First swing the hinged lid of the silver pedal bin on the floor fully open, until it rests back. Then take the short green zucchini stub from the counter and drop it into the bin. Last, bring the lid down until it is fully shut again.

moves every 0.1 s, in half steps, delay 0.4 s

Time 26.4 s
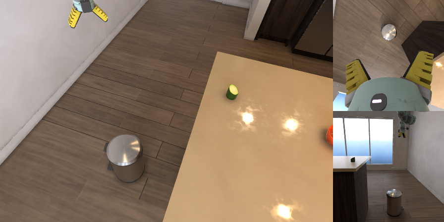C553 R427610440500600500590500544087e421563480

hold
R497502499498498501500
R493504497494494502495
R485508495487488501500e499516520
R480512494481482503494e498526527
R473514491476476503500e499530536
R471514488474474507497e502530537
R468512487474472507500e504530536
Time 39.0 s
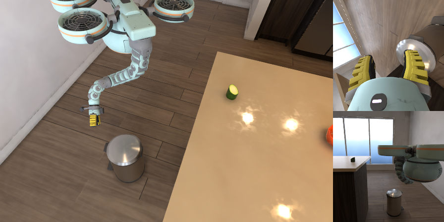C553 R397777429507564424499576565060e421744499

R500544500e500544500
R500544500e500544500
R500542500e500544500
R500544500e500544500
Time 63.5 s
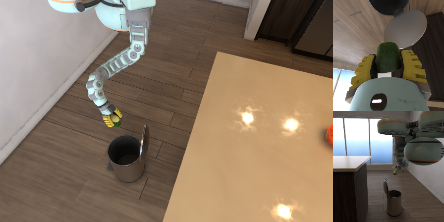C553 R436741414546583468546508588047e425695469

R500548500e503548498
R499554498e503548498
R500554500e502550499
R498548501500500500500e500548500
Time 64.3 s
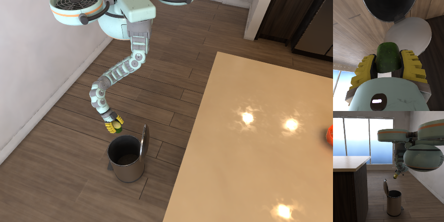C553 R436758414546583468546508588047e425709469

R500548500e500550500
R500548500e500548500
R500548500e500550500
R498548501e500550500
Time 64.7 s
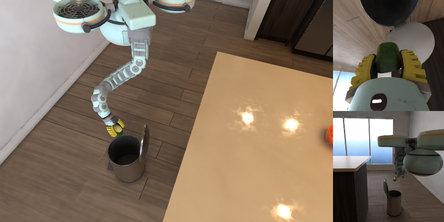C553 R436769414546583468546508588047e425722469

R498550501e500550500
R500550500e500550500
R500550500e500552500
R500548500e500550500
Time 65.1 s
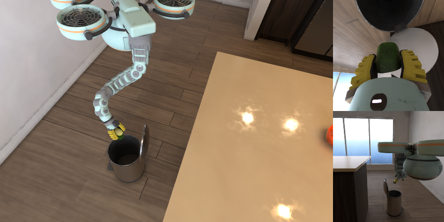C553 R436778414546583468546508588047e425729469

R500548500e500550500
R500546500e500548500
R500548500e500550500
R500548500e500550500
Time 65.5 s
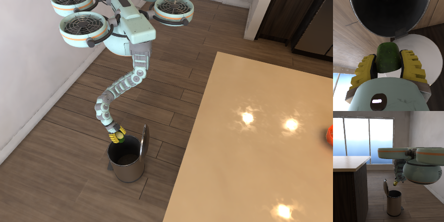C553 R436788414546583468546508588047e425739469

R500548500e500550500
R499550498e499550498
R499548498e502550499
R500546500e500548500
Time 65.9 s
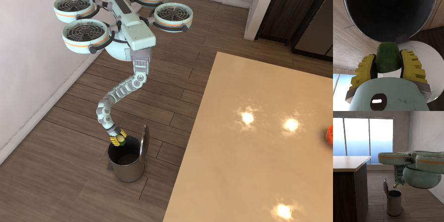C553 R436798414546583468546508588047e425749469

R500548500e500548500
R502548499e500550500
R500544500e500548500
R500536500e497542502
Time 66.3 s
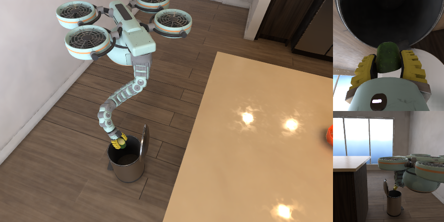C553 R436808414546583468546508588047e425759469

R500528500
R500518500e500522500
Re500512500
hold
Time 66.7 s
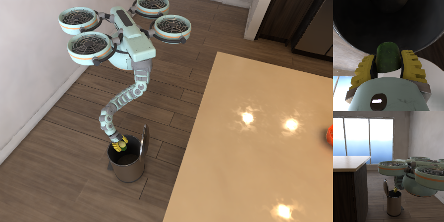C553 R436817414546583468546508588047e425769469

R499498498
hold
hold
hold
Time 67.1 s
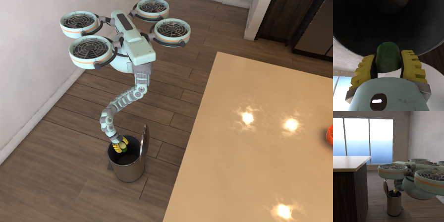C553 R436820414546583468546508588047e425774469

R500502500500500500523
hold
hold
hold
hold
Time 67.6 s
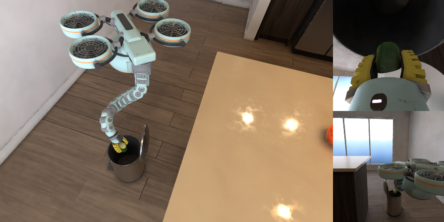C553 R436820414546583468546508588047e425774469

hold
hold
hold
hold
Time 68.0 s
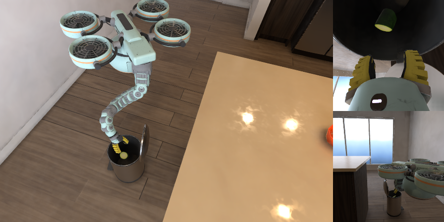C553 R436820413546583468546508588064e425774469

hold
hold
R501492502497496502503
R503484501492490503496
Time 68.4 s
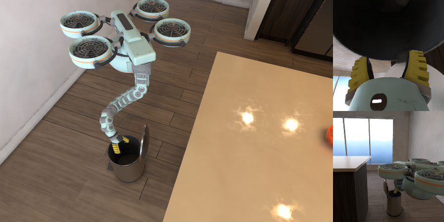C553 R436820413546583468546508588071e425774469

R504470500487482506500
R507460500481476507495
R508452502478472510500
R508450502476470511489
